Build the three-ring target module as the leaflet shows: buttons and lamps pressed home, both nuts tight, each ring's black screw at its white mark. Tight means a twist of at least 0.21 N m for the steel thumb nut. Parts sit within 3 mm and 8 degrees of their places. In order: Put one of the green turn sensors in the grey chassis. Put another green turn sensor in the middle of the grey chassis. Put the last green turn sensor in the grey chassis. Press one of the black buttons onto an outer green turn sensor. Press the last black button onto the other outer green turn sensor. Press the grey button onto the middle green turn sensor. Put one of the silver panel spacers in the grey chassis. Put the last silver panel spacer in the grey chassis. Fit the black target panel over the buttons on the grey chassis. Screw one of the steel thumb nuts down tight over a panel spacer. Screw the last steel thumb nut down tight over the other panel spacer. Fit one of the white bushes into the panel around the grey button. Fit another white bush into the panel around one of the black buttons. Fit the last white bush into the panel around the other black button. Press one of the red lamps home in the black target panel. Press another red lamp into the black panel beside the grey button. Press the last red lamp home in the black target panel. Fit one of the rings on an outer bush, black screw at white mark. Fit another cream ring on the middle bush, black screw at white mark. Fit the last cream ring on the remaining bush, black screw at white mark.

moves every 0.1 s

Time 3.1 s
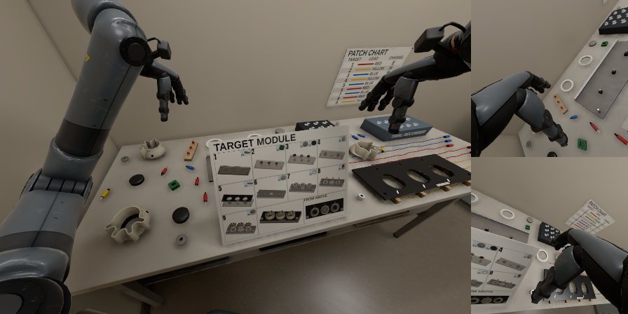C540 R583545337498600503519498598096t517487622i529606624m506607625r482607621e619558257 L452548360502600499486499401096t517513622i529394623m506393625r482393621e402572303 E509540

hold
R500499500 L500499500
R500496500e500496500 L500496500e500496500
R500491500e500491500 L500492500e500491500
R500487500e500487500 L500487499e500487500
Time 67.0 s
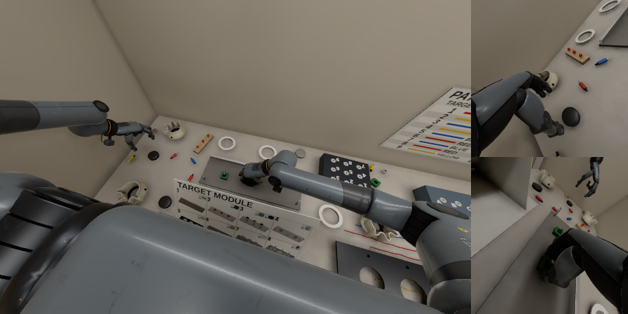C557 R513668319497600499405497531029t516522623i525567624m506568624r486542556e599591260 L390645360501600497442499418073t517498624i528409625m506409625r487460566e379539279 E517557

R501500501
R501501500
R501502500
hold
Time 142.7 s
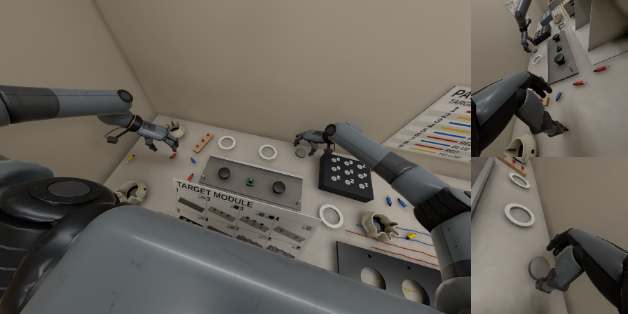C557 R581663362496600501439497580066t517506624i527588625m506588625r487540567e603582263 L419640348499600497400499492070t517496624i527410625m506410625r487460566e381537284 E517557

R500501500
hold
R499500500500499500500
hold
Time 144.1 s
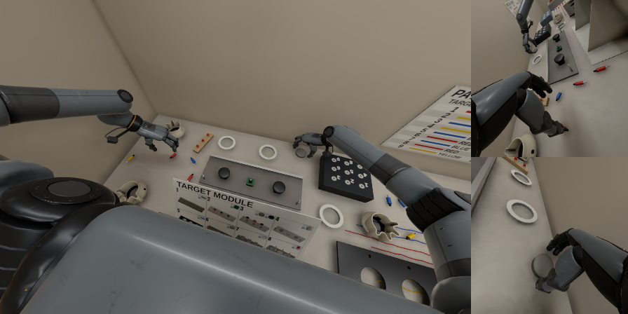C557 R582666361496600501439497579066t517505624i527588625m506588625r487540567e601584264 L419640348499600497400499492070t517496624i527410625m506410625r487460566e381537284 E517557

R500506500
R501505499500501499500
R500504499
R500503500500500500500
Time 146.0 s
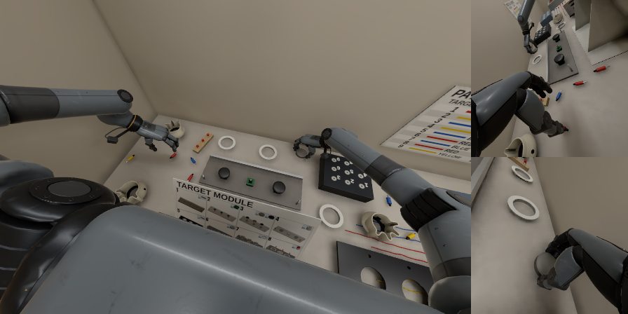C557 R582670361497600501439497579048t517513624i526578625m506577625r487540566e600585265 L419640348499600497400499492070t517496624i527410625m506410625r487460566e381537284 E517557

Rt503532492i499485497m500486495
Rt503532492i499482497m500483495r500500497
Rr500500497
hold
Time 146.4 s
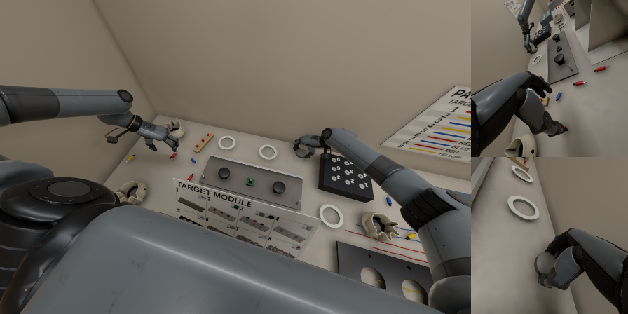C557 R582670361497600501439497579046t516515624i526578625m506577624r487540562e600585265 L419640348499600497400499492070t517496624i527410625m506410625r487460566e381537284 E517557

Rr500500497
hold
R500495500
R500486500t503532492r500501498
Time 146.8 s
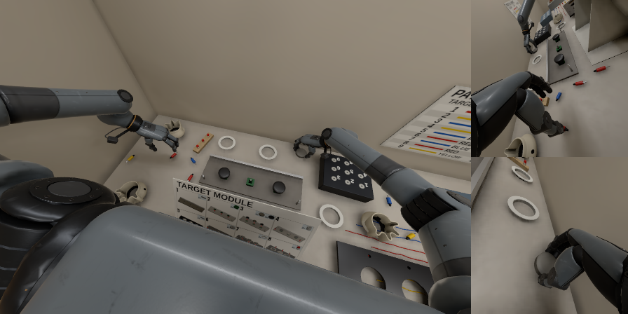C557 R582669361497600501439498579046t516515624i526578625m506577624r487540559e600585264 L419640348499600497400499492070t517496624i527410625m506410625r487460566e381537284 E517557

R500474500e513485496
R500464500 L500499499
R496461498500499500500r500501498
R490467493500497500500
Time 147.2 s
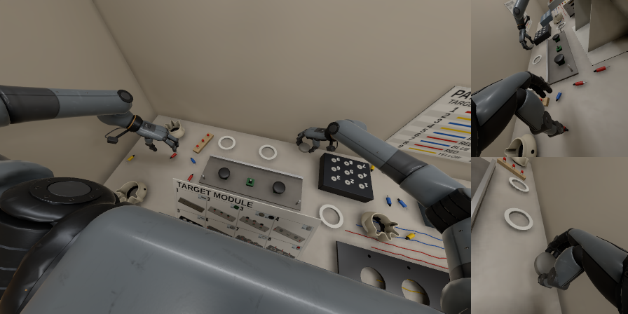C557 R581655361497600501439498579046t516515624i526577625m506577624r487542558e607578262 L419640348499600497400499492070t517496624i527410625m506410625r487460566e381537284 E517557

R482476488500495500500 L500500500
R472486483499493501500
R466494479499491501500
R464498477500490500500e505496494
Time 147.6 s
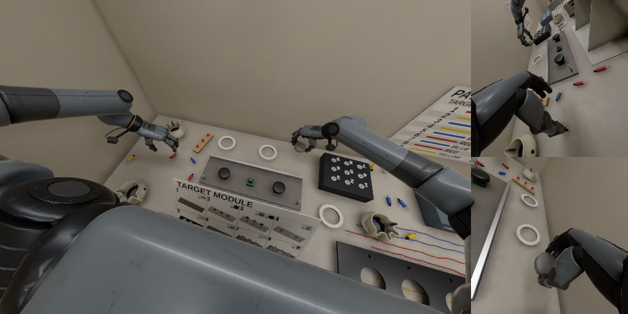C557 R572648355497600500432498574046t516515624i526577625m506577624r487542556e611575257 L419640348499600497400499492070t517496624i527410625m506410625r487460566e381538284 E517557

R463499477500490500500
R462498477500491500500
R461498476499490500500
R462498476500490501500
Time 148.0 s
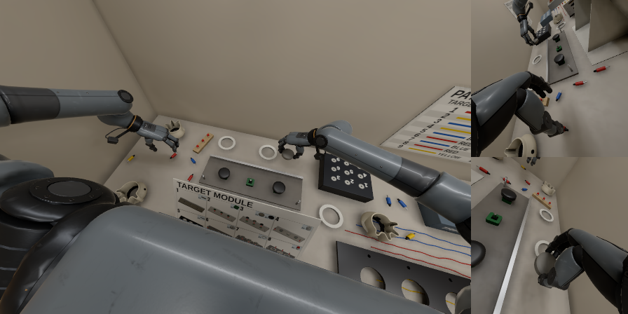C557 R553648344497600500421498561046t516515624i526577625m506577624r487542556e612575256 L419640348499600497400499492070t517496624i527410625m506410625r487460566e381538284 E517557

R461499476500490501500
R462499478500490500500
R461499478499490500500
R461499477499490500500
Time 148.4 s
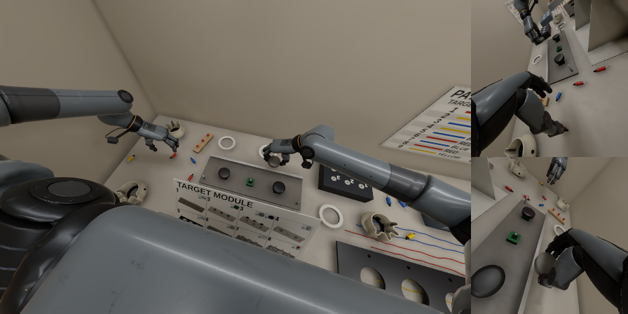C557 R537647333497600499413498549046t516515624i526577625m506577624r487542556e610577257 L419640348499600497400499492070t517496624i527410625m506410625r487460566e381538284 E517557

R461498477500491501500e494504508
R462497477500491501500
R466498479500491500500
R470499482500492500500
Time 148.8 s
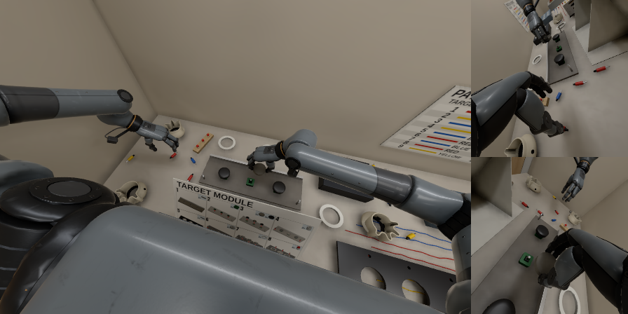C557 R520646324497600499407498536046t516515624i526577625m506577624r487542556e608579260 L419640348499600497400499492070t517496624i527410625m506410625r487460566e381537284 E517557

R479502487500494500500
R488505492
R495505496500499501500
R499502498
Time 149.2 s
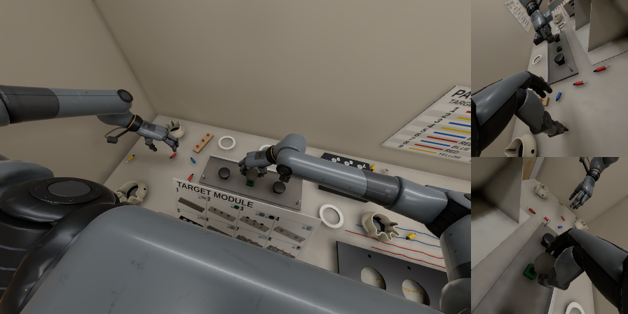C557 R514647319497600499405497530046t516515624i526577625m506577624r487542556e605581261 L419640348499600497400499492070t517496624i527410625m506410625r487460566e381537284 E517557

hold
hold
hold
R500501500
R500504499500500499500
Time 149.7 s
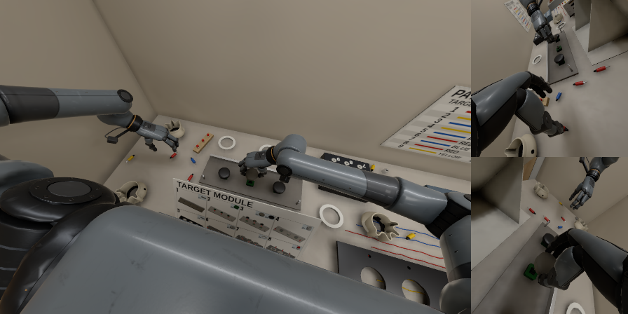C557 R514648319497600499405497530046t516515624i526577625m506577624r487542556e605581261 L419640348499600497400499492070t517496624i527410625m506410625r487460566e381537284 E517557

R499506498t504532492r500501500
R499506499
R499505500
R500505500
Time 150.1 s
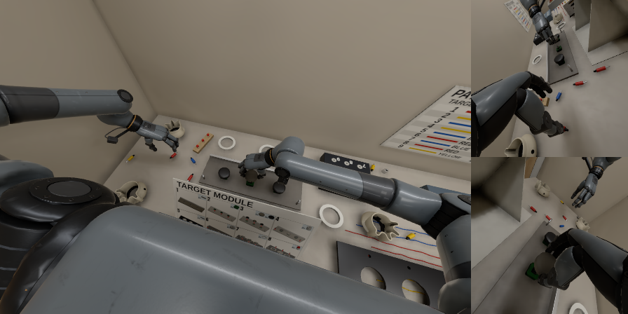C557 R514651319497600499405498530046t517515624i526577625m506577624r486543556e605582261 L419640348499600497400499492070t517496624i527410625m506410625r487460566e381537284 E517557

R500505499
R500505499
R500505500
R500506500
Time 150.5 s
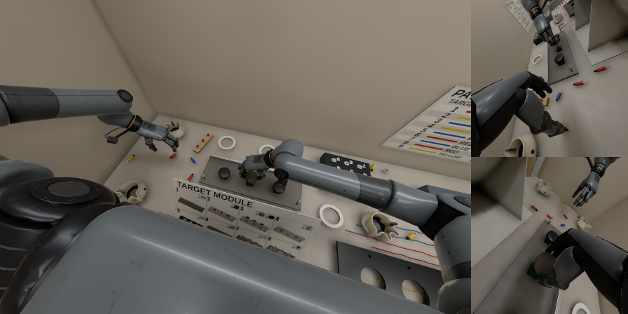C557 R514653319497600499405498530046t517515624i526577625m506577624r486543556e604583261 L419640348499600497400499492070t517496624i527410625m506410625r487460566e381537284 E517557

R500506500
R500505500
R500505500
R501505500
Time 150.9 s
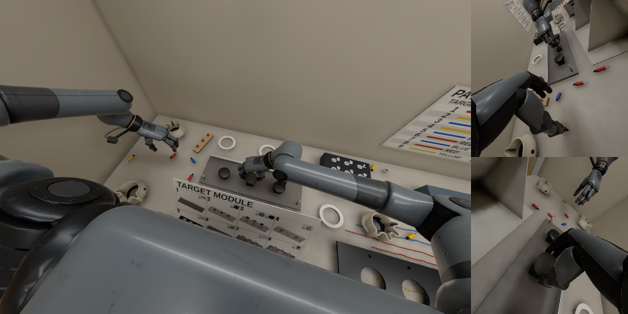C557 R514656319497600499405498530046t517515624i526577625m506577624r486543556e603585261 L419640348499600497400499492070t517496624i527410625m506410625r487460566e381537284 E517557

R501505500
R500505500
R500505499
R500504499
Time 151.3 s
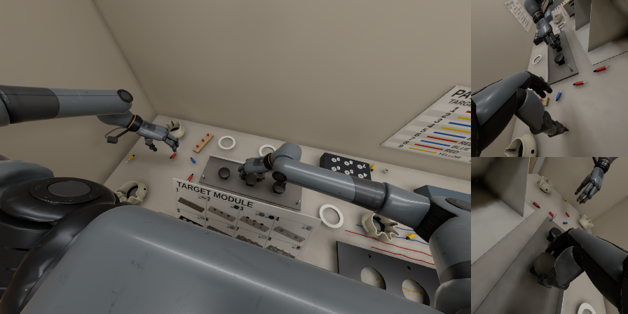C557 R514658319497600499405498530046t517515624i526577625m506577624r486543556e603586261 L419640348499600497400499492070t517496624i527410625m506410625r487460566e381537284 E517557

R500503500
R500502500
R500502500
R500502500
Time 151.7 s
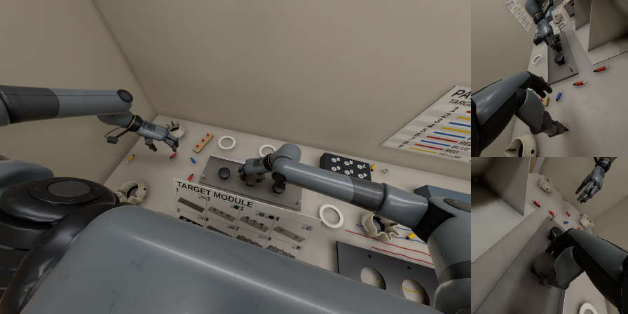C557 R514659319497600499405498530046t517515624i526577625m506577624r486543556e603586260 L419640348499600497400499492070t517496624i527410625m506410625r487460566e381537284 E517557

R500502500
R500502500
hold
R499501500
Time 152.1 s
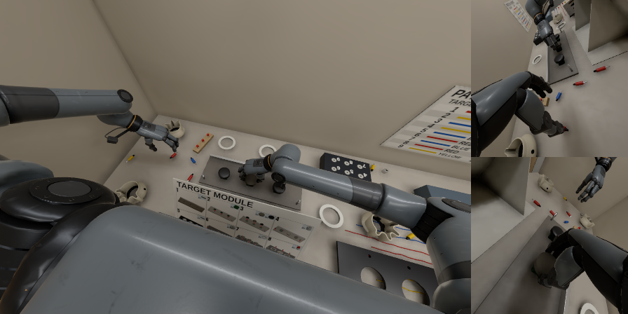C557 R514660319497600499405498530046t517515624i526577625m506577624r486543556e602587260 L419640348499600497400499492070t517496624i527410625m506410625r487460566e381537284 E517557

R499502500
hold
R499501500
R499502500
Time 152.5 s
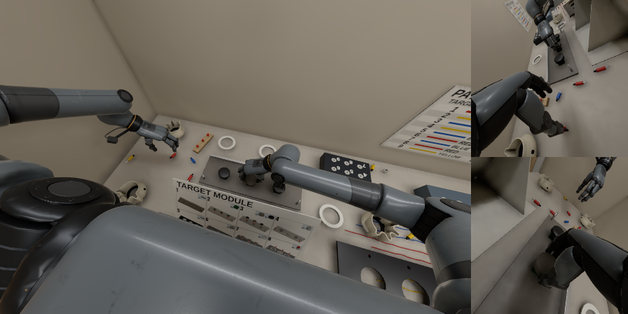C557 R514660319497600499405498530046t517515624i526577625m506576624r486543556e602587261 L419640348499600497400499492070t517496624i527410625m506410625r487460566e381537284 E517557

hold
R500500500
hold
hold
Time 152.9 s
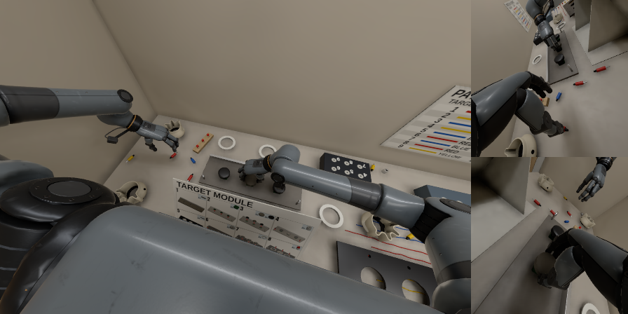C557 R514661319497600499405498530046t517514624i526577625m506576624r486543556e602587261 L419640348499600497400499492070t517496624i527410625m506410625r487460566e381537284 E517557

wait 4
R499500500
R499501500
R499502500m500485496
R499504500
R500504500
R500505500
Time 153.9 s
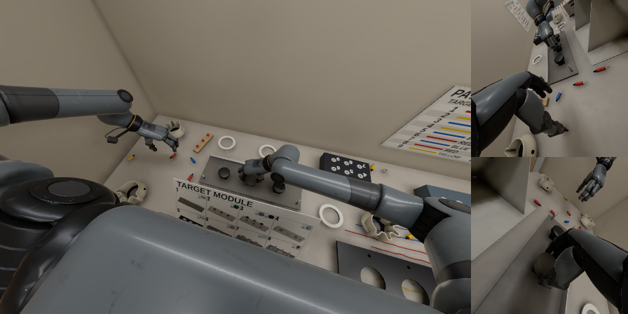C557 R513661320497600499405498530046t517514624i526576625m506575624r486543556e602587261 L419640348499600498400499492070t517496624i527410625m506410625r487460566e381537284 E517557

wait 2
R500503500
R501501500
R501500500
R500499500
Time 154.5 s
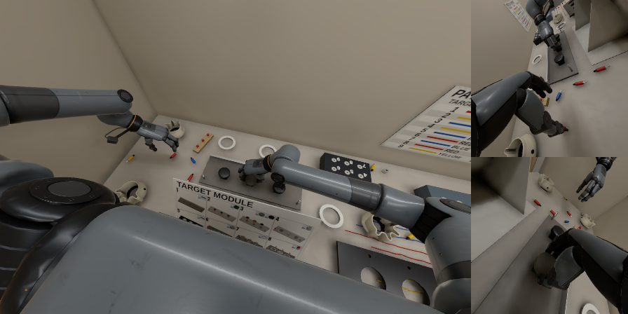C557 R514661319497600499405498530046t517514624i526577625m506576625r486543556e602587260 L419640348499600497400499492070t517496624i527410625m506410625r487460566e381537284 E517557

hold
R500498500
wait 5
R500499500t502517497i499492498m500492498
R500500499t500499500i500499500m500499500
Ri500501500m500501500
Rt500499500i500502500m500502500
Rt500499500i500502500m500502500
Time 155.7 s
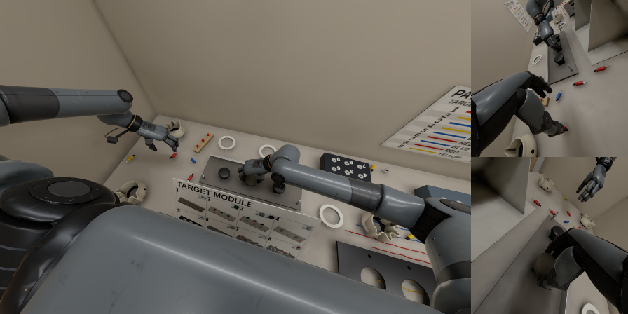C557 R514661319497600499405498530051t517511624i526579625m506578625r486543556e602587260 L419640348499600497400499492070t517496624i527410625m506410625r487460566e381537284 E517557

Rt500498500i500503500m500503500
R500500500t500493500i501507500m500508500r500499504
Rt500493500i501509500m500510500r500497506
Rt500495500r500497507
Ri500503500r500499506
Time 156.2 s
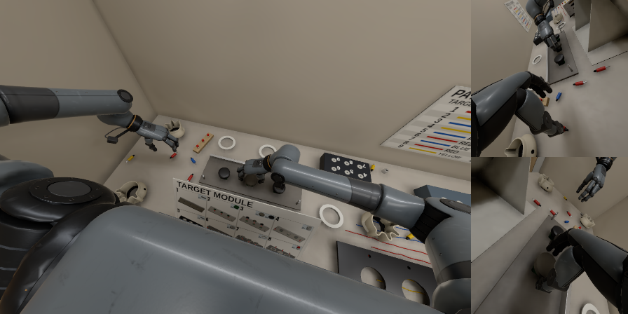C557 R514661319497600499405498530066t516505624i527588625m506588625r487540562e602587260 L419640348499600497400499492070t517496624i527410625m506410625r487460566e381537284 E517557

R500498500r500500504
R500489499t500501500r500500503
R501479499
R507473500499502500500
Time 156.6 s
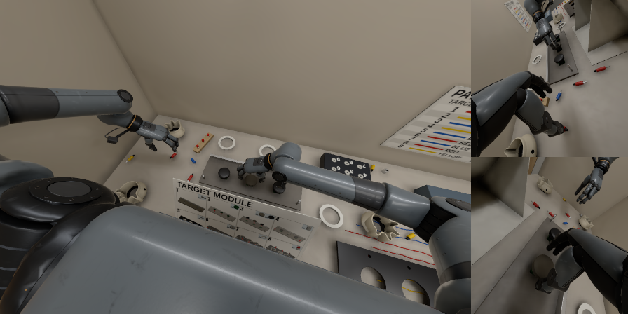C557 R514657319497600499405498530067t516505624i527588625m506589625r487540566e603585260 L419640348499600497400499492070t517496624i527410625m506410625r487460566e381537284 E517557

R516471500499505500500
R528479499500508500500
R539488498500511500500
R546495498500514500500
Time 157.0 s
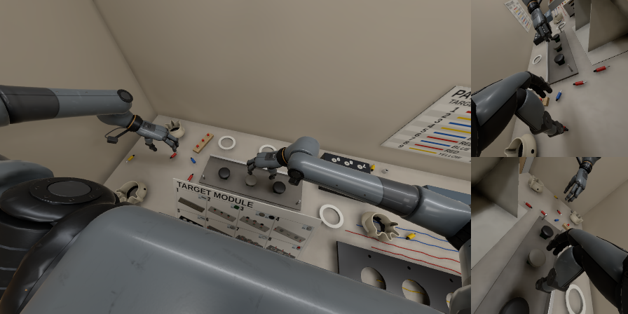C557 R523647319497600499408498539067t516505624i527588625m506589625r487540567e612579253 L419640348499600497400499492070t517496624i527410625m506410625r487460566e381537284 E517557

R549497498500515500500
R550498498500514500500
R550498498500514500500
R549499498499515500500
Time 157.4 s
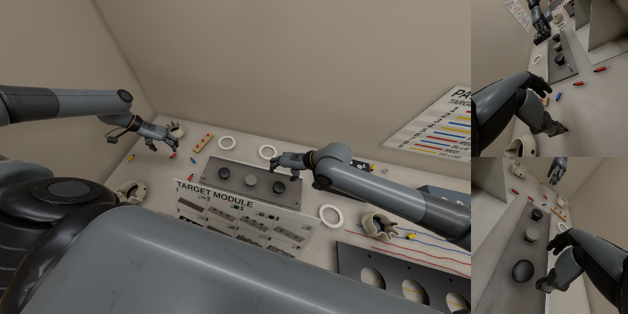C557 R547645318497600500421497561067t516505624i527588625m506589625r487540567e620572238 L419640348499600497400499492070t517496624i527410625m506410625r487460566e381537284 E517557

R549498498499515500500
R549497499500515500500e509478477
R549496500500514500500
R549497500500515500500
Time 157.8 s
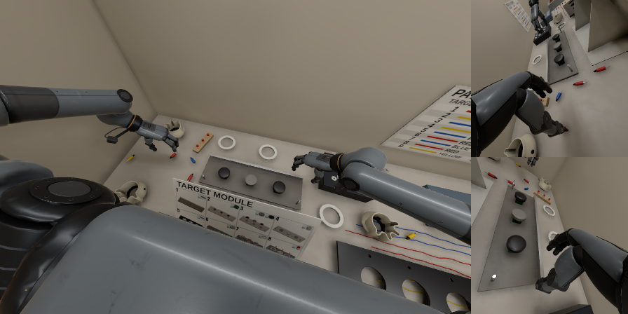C557 R568644318496600500436497577067t516505624i527588625m506589625r487540567e623563228 L419639348499600497400499492070t517496624i527410625m506410625r487460566e381537284 E517557

R548497500500515500500
R545498501500515500500
R543500501500515499500
R539500503500516499500
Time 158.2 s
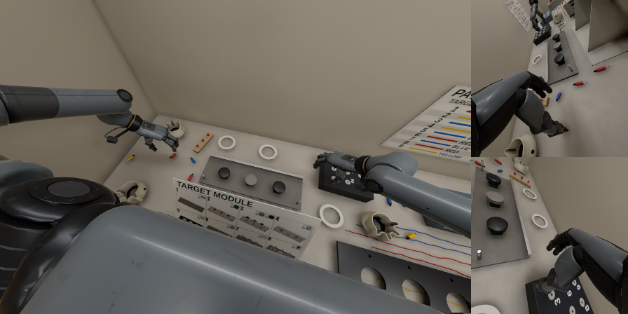C557 R588643318497600501456497590067t516505624i527588625m506589625r487540567e624557221 L419639348499600497400499492070t517496624i527410625m506410625r487460566e381537284 E517557

R536500504500517500500
R536500504500517500500
R535501504500517500500
R535501505500517500500
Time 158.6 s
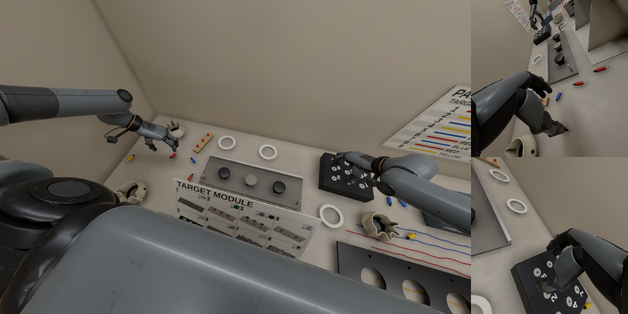C557 R604643320496600502481498598067t516505624i527588625m506589625r487540567e624557218 L419639348499600497400499492070t517496624i527410625m506410625r487460566e381537284 E517557

R536500506500517499500
R536501506500517499500
R536501507500517500500
R536501506500517500500
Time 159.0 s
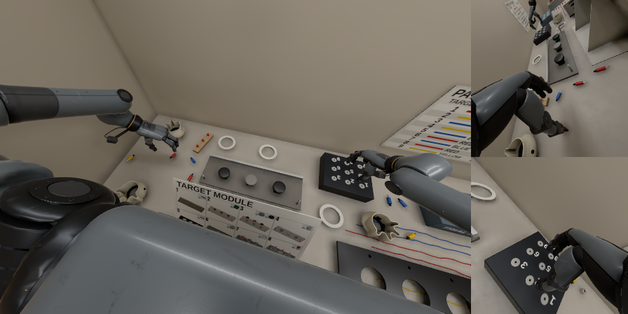C557 R618643323497600502504498600067t516505624i527588625m506589625r487540567e624559218 L419639348499600497400499492070t517496624i527410625m506410625r487460566e381537284 E517557

R536500506500516499500
R535500505500516499500
R535499505501517499500
R535500505501517500500
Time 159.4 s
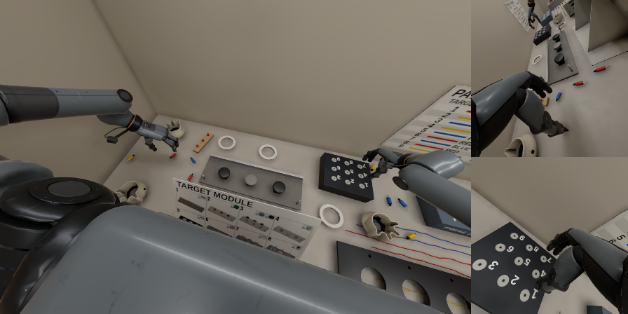C557 R635643326498600503532498595067t516505624i527588625m506589625r487540567e624562219 L419639348499600497400499492070t517496624i527410625m506410625r487460566e381537284 E517557

R534500505500517500500
R534500506500517499500e498507511
R535501507500517499500
R535501507500517500500
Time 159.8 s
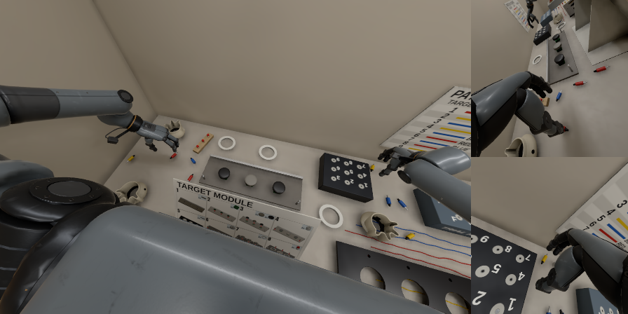C557 R651645329499600503556498583067t516505624i527588625m506589625r487540567e623567224 L419640348499600498400499492070t517496624i527410625m506410625r487460566e381538284 E517557

R535501507500516499500
R536503507500515499500
R534506507500513499500
R530510509500510499500
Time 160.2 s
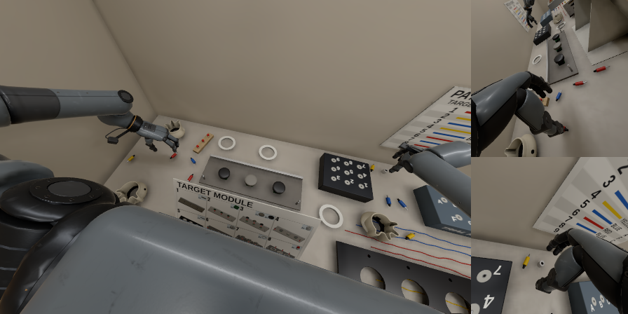C557 R667646332499600503573498568067t516505624i527588625m506589625r487540567e621573233 L419640348499600497400499492070t517496624i527410625m506410625r487460566e381538284 E517557

R524513510500506499500
R517511509
R512508506
R506504503
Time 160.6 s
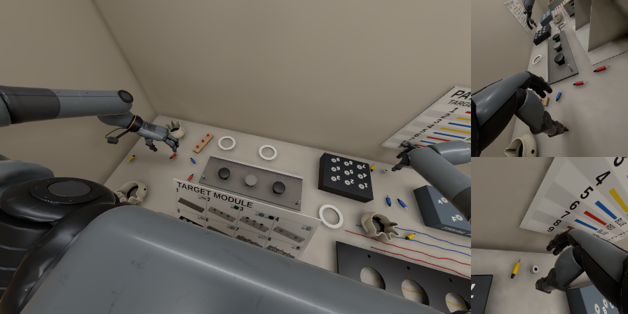C557 R675651336500600503577498564067t516505624i527588625m506589625r487540567e617577242 L419640348499600497400499492070t517496624i527410625m506410625r487460566e381538284 E517557

hold
hold
hold
R500504500t500502500i500498500m500497500
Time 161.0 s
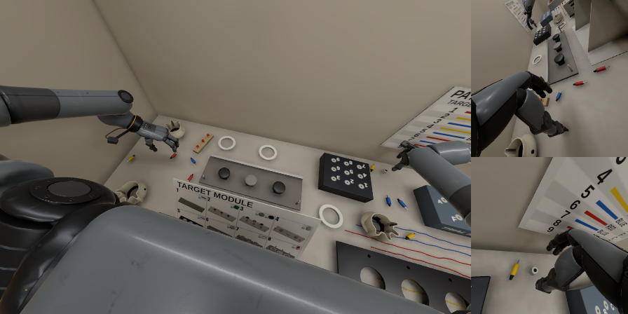C557 R676651336500600503577498564067t516505624i527588625m506589625r487540567e616577243 L419640348499600497400499492070t517496624i527410625m506410625r487460566e381538284 E517557

R500509500t500507500i499492500m500492500
R500514500t500511500i499489500m500488500
R500517500500501500500t500511500i499489500m500489500
R501517500t500503500i500495500m500494500
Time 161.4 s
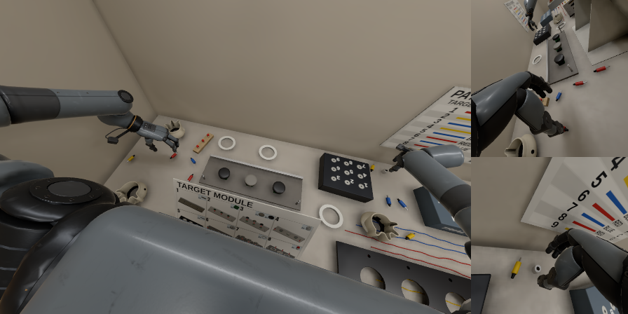C557 R676657336500600503577498564047t516515624i526578625m506578625r487540567e614580246 L419640348499600497400499492070t517496624i527410625m506410625r487460566e381538284 E517557

R501514501t500502500i500497500m500497500
R500510501t500498500
R500506501t501506499i500496499m500496499r500500499
Rt500502500i500499500m500500499r500501500
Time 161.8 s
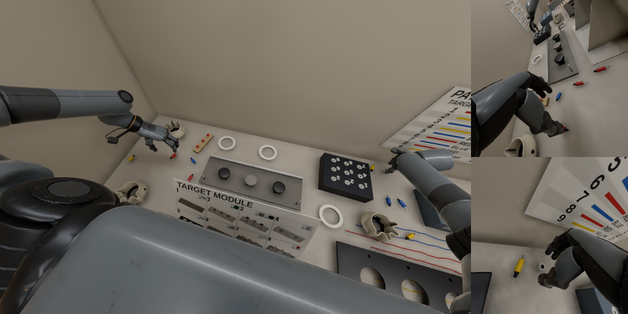C557 R676661336500600503577498563043t516515624i526575625m506575625r487540567e611583249 L419640348499600497400499492070t517496624i527410625m506410625r487460566e381538284 E517557

R501500500t500505499i500497499m500498499
Rt500500501i500501500m500502500r500500501
Rt500500501
Rt500499500
